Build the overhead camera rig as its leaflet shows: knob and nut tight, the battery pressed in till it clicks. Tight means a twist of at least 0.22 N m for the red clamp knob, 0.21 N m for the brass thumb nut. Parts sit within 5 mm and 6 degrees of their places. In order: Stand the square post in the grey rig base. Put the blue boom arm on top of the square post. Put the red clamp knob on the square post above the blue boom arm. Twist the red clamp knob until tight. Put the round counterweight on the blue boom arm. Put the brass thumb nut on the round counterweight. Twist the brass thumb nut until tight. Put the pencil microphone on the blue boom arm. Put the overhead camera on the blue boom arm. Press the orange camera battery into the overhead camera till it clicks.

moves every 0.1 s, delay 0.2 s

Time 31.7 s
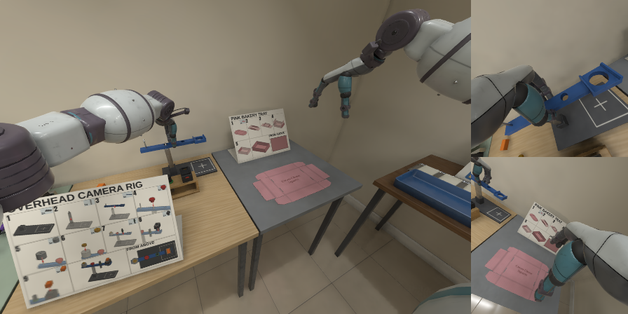C533 R585544403500600500458500591119t521487652i530630654m506630655e659531293 L417599435501600499543499410026t521466653i529419654m506419655e403538299 E475533

L500501500t503475493
hold
hold
Lt502481495i500512497m500507498
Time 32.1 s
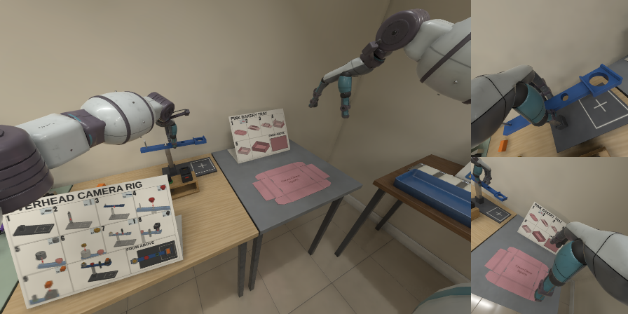C533 R585544403500600500458500591119t521487652i530630654m506630655e658531293 L417600436500600500543500410026t521466653i529419654m506419654e403538299 E475533

Lt500494498i500504499m500502499
Lt500501500i500499500m500499500
hold
L500499499i500499500m500499500
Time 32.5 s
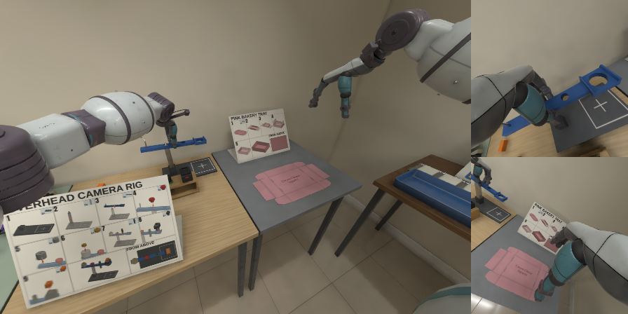C533 R585544403500600500458500591119t521487652i530630654m506630655e658531293 L417600436500600500543500410028t521467653i529419655m506419654e403538299 E475533

L500497499t500500499i500499500m500499500
L500489500t500502500i500497500m500497500
L500479500t500506500i500493500m500493500
L500471500t500508500i500492500m500492500
